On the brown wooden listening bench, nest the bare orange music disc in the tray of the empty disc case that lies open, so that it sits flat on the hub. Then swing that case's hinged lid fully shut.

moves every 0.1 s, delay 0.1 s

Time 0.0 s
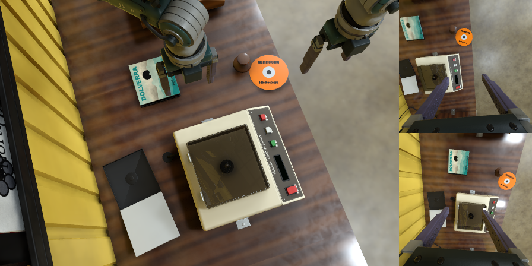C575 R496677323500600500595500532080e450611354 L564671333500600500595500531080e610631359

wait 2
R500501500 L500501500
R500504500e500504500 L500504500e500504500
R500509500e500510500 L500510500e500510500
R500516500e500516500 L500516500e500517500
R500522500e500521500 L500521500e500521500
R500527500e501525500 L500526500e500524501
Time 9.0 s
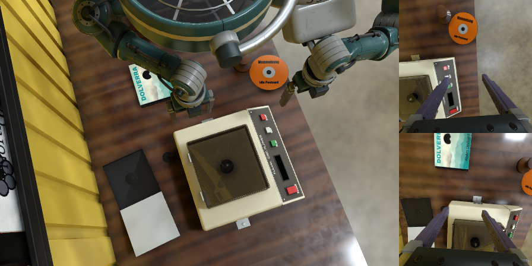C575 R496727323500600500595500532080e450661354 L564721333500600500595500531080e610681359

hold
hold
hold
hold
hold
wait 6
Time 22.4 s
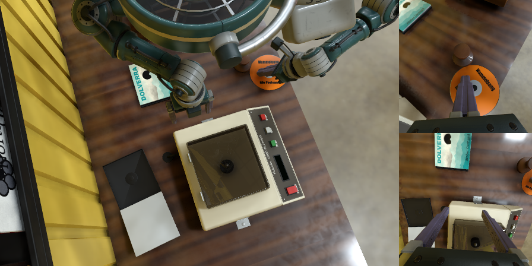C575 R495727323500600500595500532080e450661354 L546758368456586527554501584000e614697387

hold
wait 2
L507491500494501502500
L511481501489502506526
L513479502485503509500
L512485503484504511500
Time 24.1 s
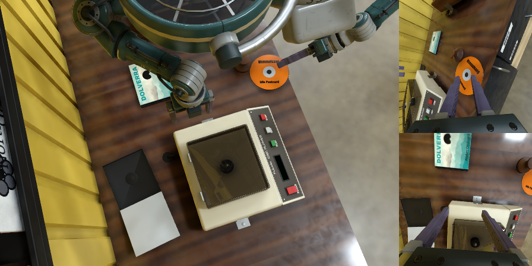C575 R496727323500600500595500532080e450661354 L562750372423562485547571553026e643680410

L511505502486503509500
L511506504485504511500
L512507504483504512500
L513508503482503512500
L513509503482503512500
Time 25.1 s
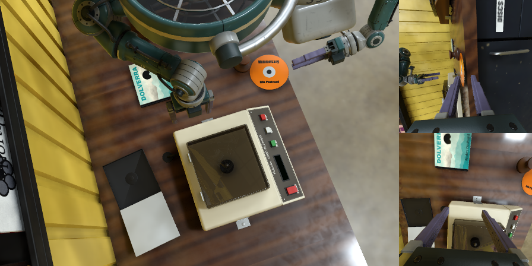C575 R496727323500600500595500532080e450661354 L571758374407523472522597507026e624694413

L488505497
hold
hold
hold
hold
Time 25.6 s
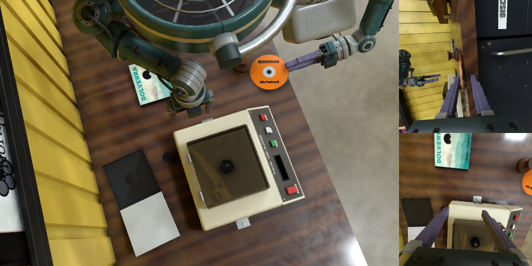C575 R496727323500600500595500532080e450661354 L567759373406522472521598506026e622695411

hold
hold
hold
hold
L499497500
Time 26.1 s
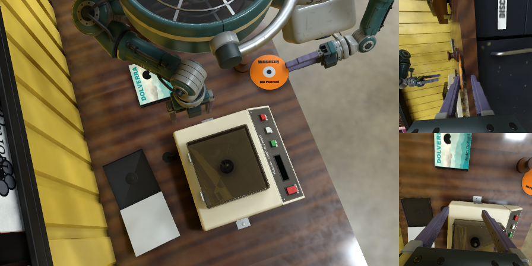C575 R496727323500600500595500532080e450661354 L567759373406522473521597506026e622695412

L498494499500500500474
L498494499
hold
hold
hold
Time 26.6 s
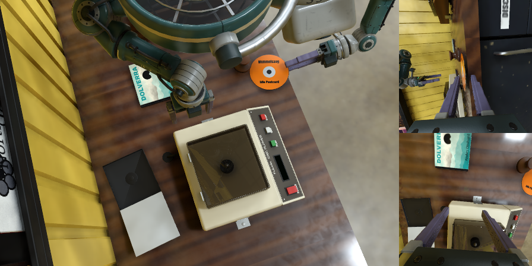C575 R496727323500600500595500532080e450661354 L566757372406522473521597506026e624694413

hold
hold
hold
hold
hold
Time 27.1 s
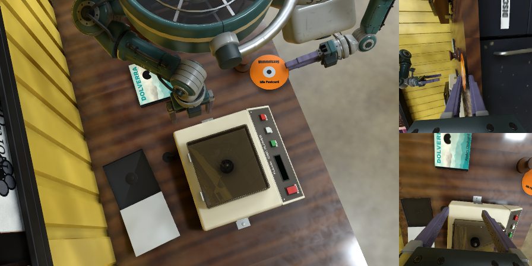C575 R496727323500600500595500532080e450661354 L566757372406522473521597506007e624694413

hold
hold
hold
hold
hold
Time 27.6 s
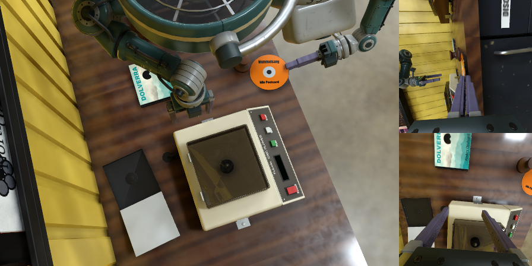C575 R496727323500600500595500532080e450661354 L566757372406522472521598505002e623694413

hold
hold
L500501501
L501501501
hold
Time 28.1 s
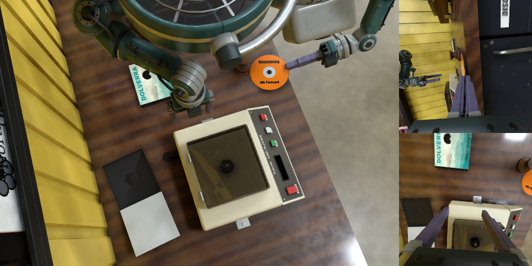C575 R496727323500600500595500532080e450661354 L567757372407522472521598505001e624694413

L502500501
L503500501
hold
L503501501
hold
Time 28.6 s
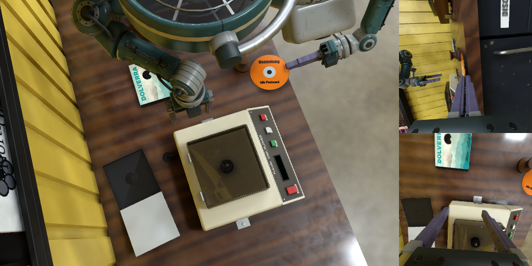C575 R495727323500600500595500532080e450661354 L567757372406522472521598505002e624694413

hold
hold
hold
hold
L501501500
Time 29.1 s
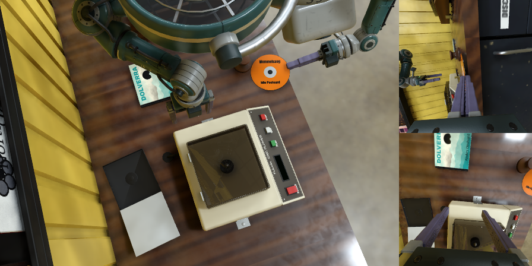C575 R496727323500600500595500532080e450661354 L567757372406522472521598506001e624694413

L502501500
L503501500
L504500500
L504500500
L504500500
hold
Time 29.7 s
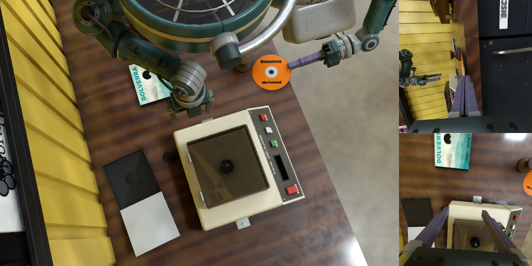C575 R496727323500600500595500532080e450661354 L569757372406522473521598506001e624694413

L502501500
hold
hold
hold
hold
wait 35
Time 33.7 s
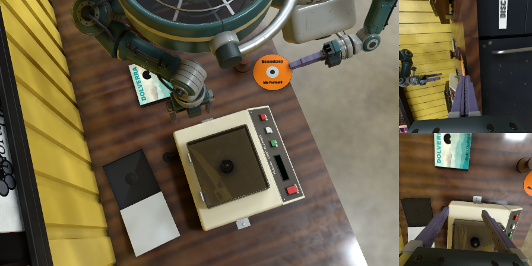C575 R496727323500600500595500532080e450661354 L569757373406522473521598506001e624694413

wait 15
R508497499501504494460 L502487499
R516494497502508488460 L503473498
R521492496502511483460 L505462496
R521492496502512483500 L504460494500499500500
R521492496502512483460 L505458488501495501500
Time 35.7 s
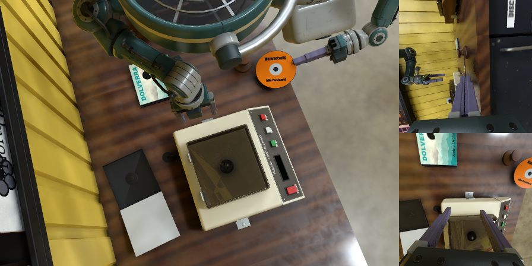C575 R503724322521598501596479517057e449663358 L571743371407523472522597507000e633687420

R521492495503512483463 L506457482503492502500e522475511
R521492495503511483500 L507460471504487503500e518479507
R521492495502512483500 L507464463505483504500e510485507
R522492496502512483500 L507468459506480505500e501493510
R522492496502512483500 L507471459506480505500e496498511
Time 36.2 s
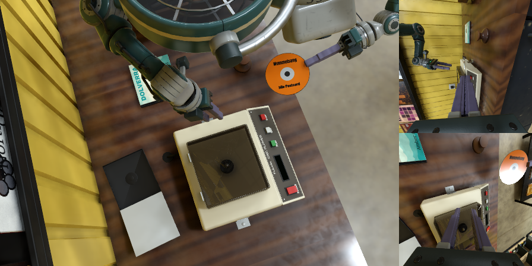C575 R512721320545589499589455500025e451669364 L574727357414522454516597518000e640678424

R523492495502511483500 L506475459506479504500
R523492496502511483500 L503479461506480504500
R524493496503511483500 L500483463506479504500
R524494496503512483500 L497487464506480504500
R525494495502512483500 L493492466506480503500
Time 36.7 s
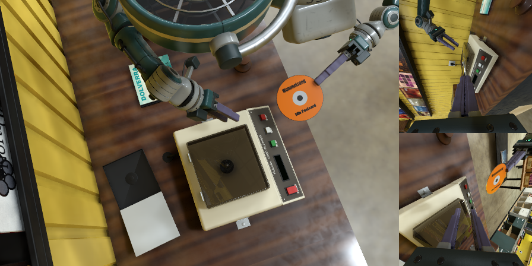C575 R524717318567574492572433482025e456677371 L575718339432523431501595531000e639679425

R525494496502512483500 L491495467506480503500
R525494496502511483500 L488497468506479503500
R525494496502511483500 L487499469506479504500
R525494496502511483500 L486500470507480504500
R524495496502512483500 L487501473507482503500e467527483
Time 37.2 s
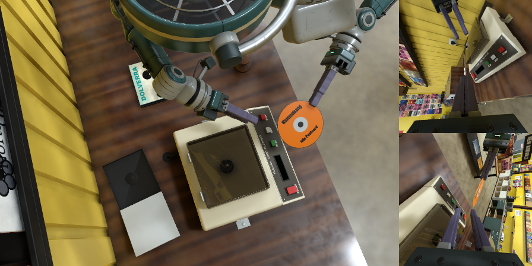C575 R536714316582553480545417468025e464685378 L569716324457528414483591538000e633688415

R524495496502512483500 L490501483504488501500e474518490
R522495496502511484500 Le486508497
R516496498502507489500 L500501500500499500500
hold
hold
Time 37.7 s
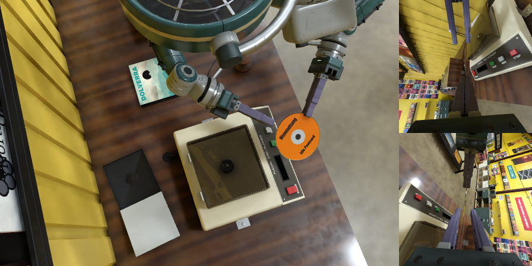C575 R544712314588536469522411460025e472690385 L567716319466531411478589539000e626693412

hold
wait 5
R513506496
R525511491
R529511490
R521508492
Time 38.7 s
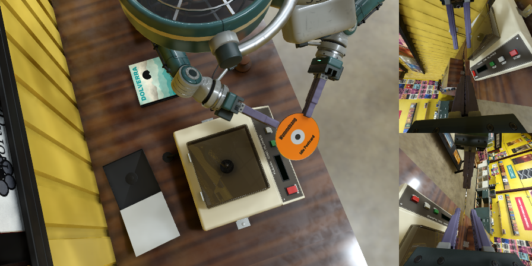C575 R550715312588536469522411460025e476693381 L567716319466531411478589539000e626693412

R511505496
hold
hold
R499500501500500500476
hold
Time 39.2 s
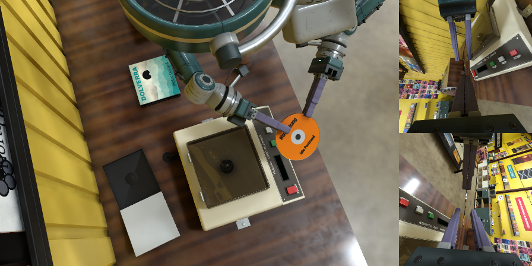C575 R554717311588536469522411460025e478694380 L567716319466531411478589539000e626693412

hold
hold
hold
hold
hold
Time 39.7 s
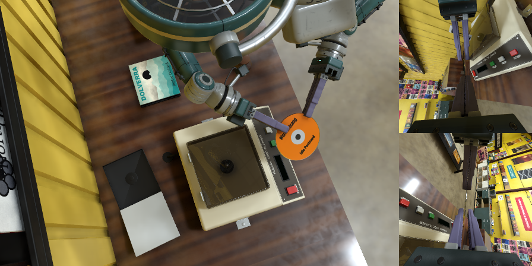C575 R554717311588536469522411460002e478694380 L567716319466531411478589539000e626693412

L500500500
hold
hold
hold
hold
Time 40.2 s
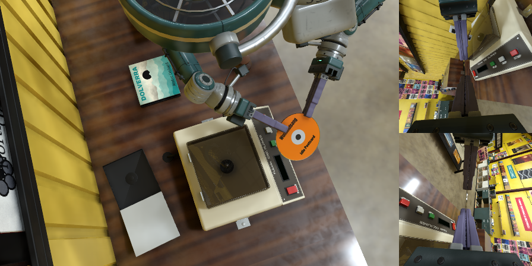C575 R554717311588536469522411460000e478694380 L567716319466531411478589539000e626693412

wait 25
L500500500500500500526
hold
hold
hold
hold
hold
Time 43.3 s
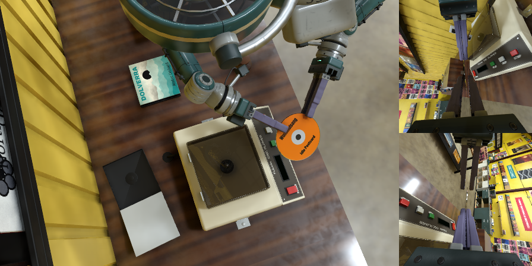C575 R554717311588536469522411460000e478694380 L567716319466531411477589539022e626693412

hold
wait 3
L504497509
R498500498500501501500 L507493520
R484500491501507502500 L511490530
R468500483502515504500 L512489532
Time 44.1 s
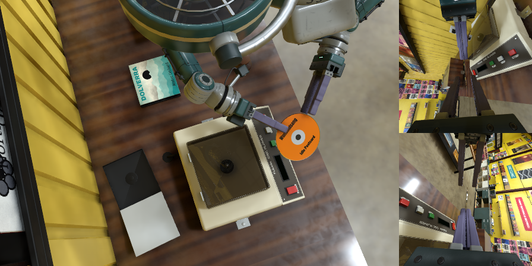C575 R553717310588536468522411460000e477694380 L569715324466531411478589539026e629690418

R456499479503519506500 L512490531
R454496479503520507500 L510491527
R453493479502520507500e499495515 L506494516
R451492480502521506500
R450492481503521506500 L501500500
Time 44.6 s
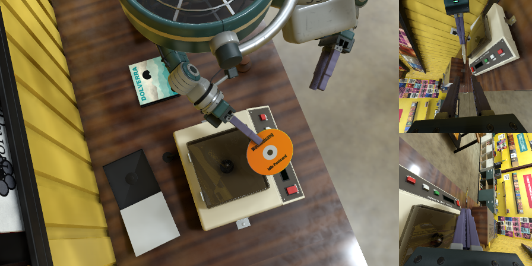C575 R533715301570546446517415450000e475691387 L573710336466531411478589540026e633683427

R448492483503521506500
R447493484503521507500
R447495486503521507500 L500500500
R446498487502521507500
R445501489502521506500
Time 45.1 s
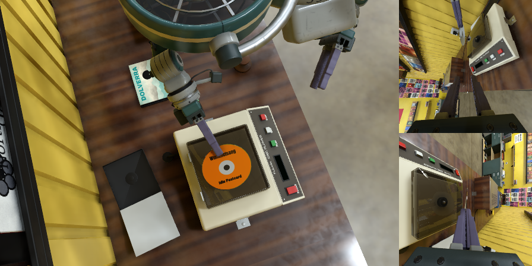C575 R508712293543555429507419442000e475690390 L573711336466531411478589539026e633683428

R445507492503520506500
R444512493503520506500
R443519494503521507500
R444524496503521507500
R445529498503520507500
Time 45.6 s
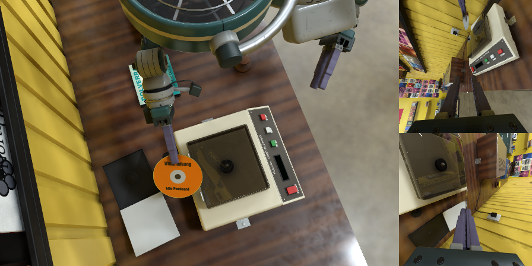C575 R481717289512561422495422438000e479692390 L573710336466531411478589539026e633683428

R447534500502519506500
R449538501502519506500
R454539502502517506500
R469536502502512504500
R483531502502506503500
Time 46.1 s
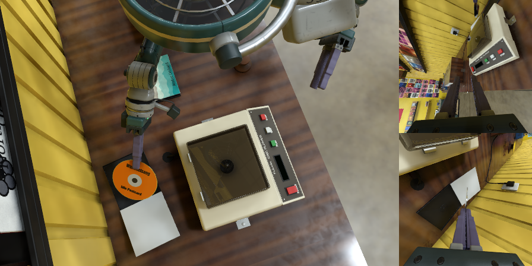C575 R456735290482564425483423438000e485695387 L573710336466531411478589539026e633683428

R495520501
R499509500500501501500
hold
hold
hold
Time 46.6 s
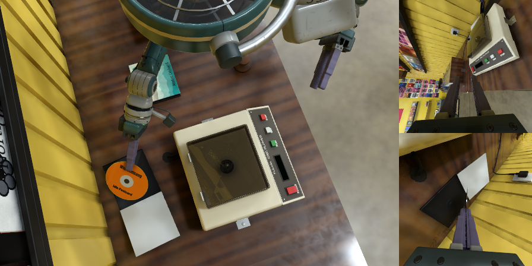C575 R455740290479564426483423438000e487696386 L573710336466531411478589539026e633683428

hold
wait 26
R500503500
R500505501
R500506501
R500504501500500500530
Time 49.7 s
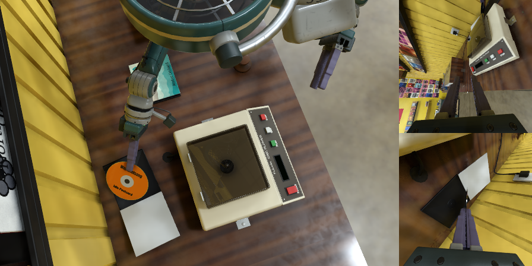C575 R455741290479564426483423438000e487696386 L573710336466531411478589539026e633683428

R500503500
hold
hold
hold
hold
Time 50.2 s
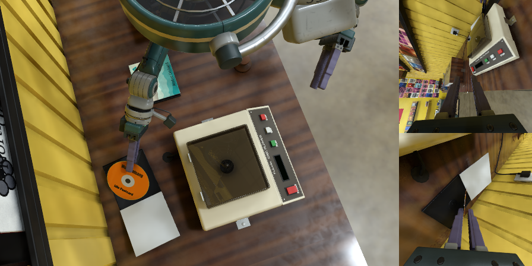C575 R455742290479564426483423438020e487696386 L573710336466531411478589539026e633683428

hold
hold
R500501501
R501507503
R501514506
R502518507
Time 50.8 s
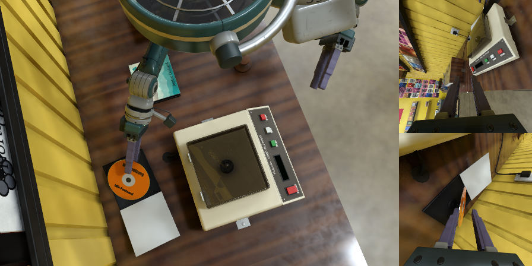C575 R455744291479564426483423438030e487696386 L573710336466531411478589539026e633683428

R502518508
R502516506
R501514506
R501510506
R502506507
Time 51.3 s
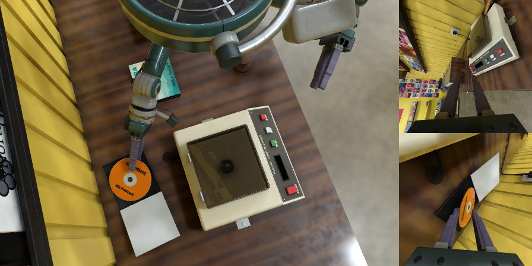C575 R456751294479564426483423438030e488696387 L573710336466531411478589539026e633683428

R503502509
R503501510
R503500510
R503499510
R503496509
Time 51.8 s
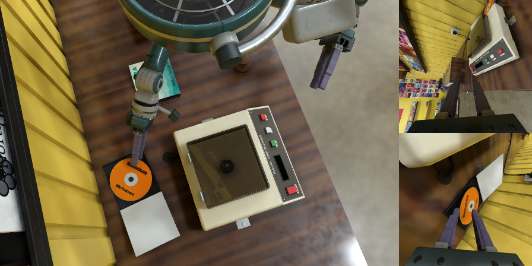C575 R457752299479564426483423438030e490695391 L573710336466531411478589539026e633683428

R502492508
R501488504
R500485502
R500489500
hold
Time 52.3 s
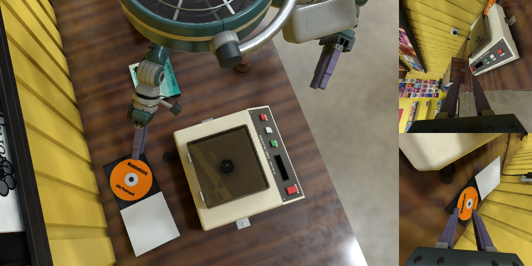C575 R458748301479564426483423438030e490694395 L573710336466530411478589539026e633683428

R500499499
hold
hold
R500500500
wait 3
R497501491e492502493
R494503482e489504484
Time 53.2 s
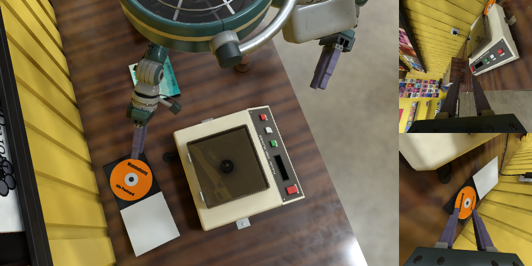C575 R457747300479564426483423438030e490694394 L574711336466531411478589539026e633683428

R492503475e489506477
R492504476e493505476
R493505480
R494507484
R497509489
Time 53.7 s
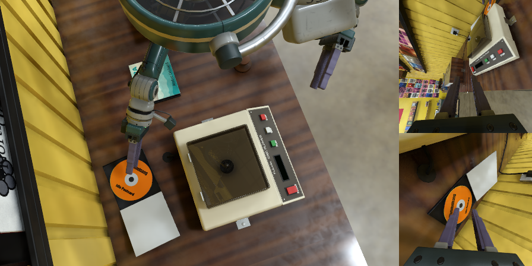C575 R454749290479564426483423438030e486696384 L573710336466530411478589539026e633683428

R498510493
hold
R500503499
hold
hold
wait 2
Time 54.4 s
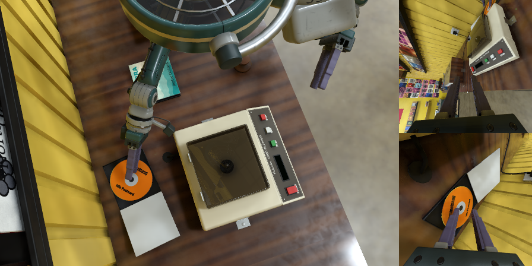C575 R453752288479564426483423438030e485697381 L573710336466531411478589539026e633683428

hold
R500501500
hold
R500501500
hold
R499501500
R500501501
R500501502
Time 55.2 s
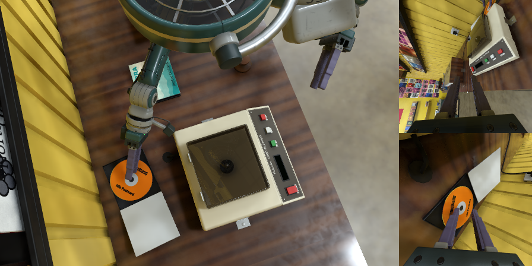C575 R453752288479564426483423438030e485697381 L573710336466531411478589539026e633683428

R501501503
hold
R501502502
R500502502
hold
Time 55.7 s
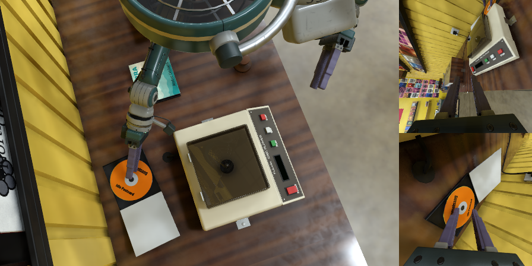C575 R454753289479564426483423438030e485697382 L573710336466531411478589539026e633683428

R500501502
hold
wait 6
R501501501
R501501502
hold
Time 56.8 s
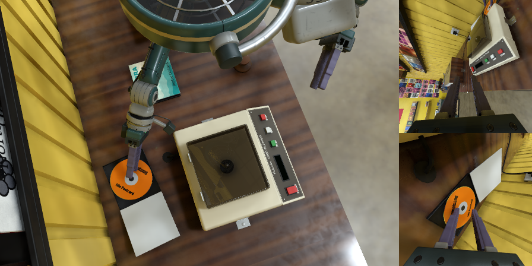C575 R454753289479564426483423438030e486697382 L573710336466530411478589539026e633683428

R501501502
R501501502
hold
hold
hold
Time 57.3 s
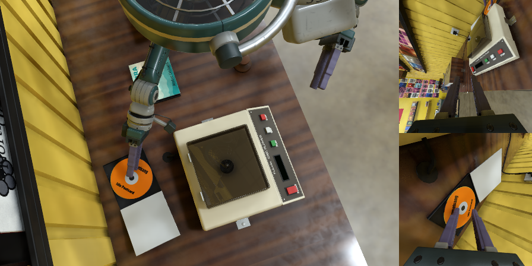C575 R454753290479564426483423438030e486697383 L573710336466530411478589539026e633683428

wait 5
R500501501
R500501502
hold
hold
R500500501
hold
R500501501
